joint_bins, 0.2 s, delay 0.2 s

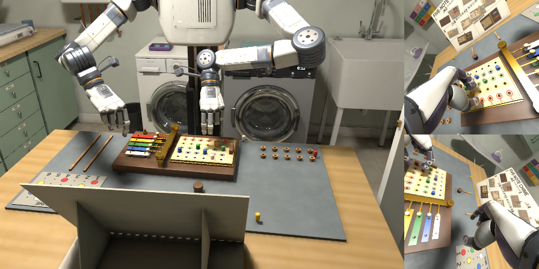R joints 39 41 -38 98 70 -71 -24, 558 -180 1021, 0 1 -100, 54 84 0, 30, tips 15 16 124, 15 77 125, 6 44 74, -10 40 66, -22 39 59. L joints 67 30 -107 126 23 -94 113, 408 69 959, 1 0 -100, -99 -17 0, 24, tips 15 -27 124, 24 -66 125, 6 -67 125, -10 -40 66, -21 -39 59. Torso joints 840. Base. Camera 1418 181 1490, -87 -11 -48, -12 99 -2

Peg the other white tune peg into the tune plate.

127 128 128 127 128 129 127 78 128 128 128 128 128 128 128 128 128 128 128 128 128 128 128 124 139 121 140 121 120 142 66 128 128 128 128 128 128 128 128 128 128 128 128 128 128 128 130 128 128 128
